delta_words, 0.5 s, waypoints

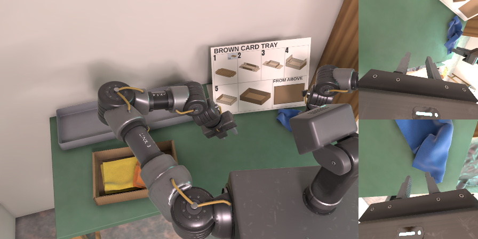R 476 1123 799, 1 100 0, 91 -1 41, 36. L 159 1042 732, 46 87 20, 87 -49 12, 40. Base. Camera 1203, -2 79 61, 100 2 0

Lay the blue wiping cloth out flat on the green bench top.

R left 14 down 42 away 8 ccw 7 open 3 L right 0 B500500500
